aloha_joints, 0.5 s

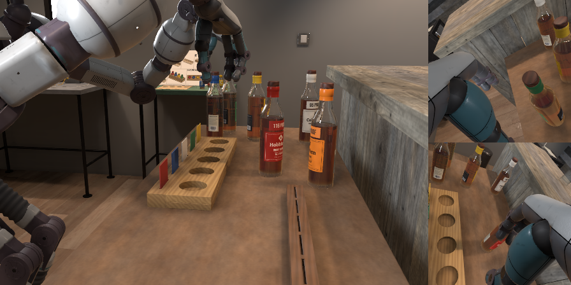R joints 101 56 -37 92 90 -90 -18, 769 -366 265, 0 0 -100, 67 74 0, 58, tips 21 19 153, 30 97 155, 6 98 154. L joints 89 38 -22 107 44 -108 29, 781 287 238, 0 0 -100, -100 0 0, 119, tips 21 14 152, 30 -130 154, 6 -130 154. Torso joints 357. Camera 765 -1247 335, -1 97 -25, 100 1 0
[1.558, 0.662, -0.384, 1.873, 0.772, -1.892, 0.511, 1.00, 0.021, 0.014, 0.152, 0.030, -0.130, 0.154, 0.006, -0.130, 0.154, 1.764, 0.981, -0.646, 1.604, 1.573, -1.563, -0.308, 0.49, 0.021, 0.019, 0.153, 0.030, 0.097, 0.155, 0.006, 0.098, 0.154, 0.357]

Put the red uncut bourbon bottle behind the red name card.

[1.558, 0.662, -0.383, 1.873, 0.773, -1.892, 0.511, 1.00, 0.021, 0.014, 0.152, 0.030, -0.130, 0.154, 0.006, -0.130, 0.154, 1.887, 0.793, -0.681, 1.331, 1.647, -1.719, -0.668, 0.52, 0.021, 0.016, 0.153, 0.030, 0.100, 0.155, 0.006, 0.099, 0.154, 0.357]
